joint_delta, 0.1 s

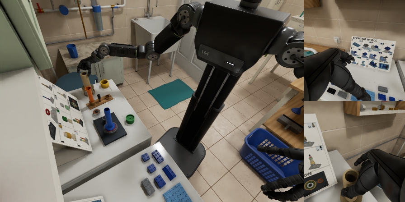R joints -1 34 38 73 41 -45 35, 447 -644 1017, 57 23 -79, 38 -93 0, 42, tips 12 2 105, 13 76 105, 5 36 62, -8 34 55, -18 33 50. L joints -6 70 15 131 66 -59 71, 463 280 1257, 21 -60 -77, -94 -34 1, 81, tips 13 10 103, 18 -89 104, 3 -90 105, -11 -90 102, -24 -88 86. Torso joints 938. Base. Camera 750 148 1581, -56 -42 -71, -67 74 9

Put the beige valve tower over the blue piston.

R505495494475506522484499t500500500i500500500m500500500r500500501l500500500
